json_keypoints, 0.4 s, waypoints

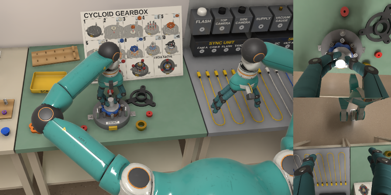R 346 -136 205, 0 0 -100, 0 100 0, 126, tips 0 -75 146, 12 74 147, -12 74 147. L 520 273 86, 0 0 -100, 0 -100 0, 8, tips 0 13 144, 12 -9 145, -12 -15 146. Base. Camera -418 302 1081, 68 -12 -72, -13 -99 4
{"right": {"points": [346.1, -136.2, 325.4, 346.0, -209.2, 205.4, 346.1, -63.1, 205.4], "thumb": [0.0, -74.9, 145.6], "index": [11.5, 73.6, 146.7], "middle": [-11.5, 73.6, 146.7]}, "left": {"points": [520.2, 273.0, 206.4, 520.2, 258.8, 86.4, 520.2, 286.9, 86.4], "thumb": [0.0, 13.1, 144.1], "index": [11.5, -9.4, 144.9], "middle": [-11.5, -14.9, 146.1]}, "base": [0.0, 0.0, 0.000]}

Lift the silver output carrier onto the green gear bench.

{"right": {"points": [346.1, -135.9, 325.4, 346.1, -208.9, 205.4, 346.2, -62.8, 205.5]}, "left": {"points": [520.1, 273.4, 205.4, 519.9, 263.2, 85.5, 519.9, 283.2, 85.4], "thumb": [0.0, -4.0, 135.1], "index": [11.5, 0.1, 140.3], "middle": [-11.5, 0.8, 139.6]}, "base": [0.5, -0.6, 0.000]}
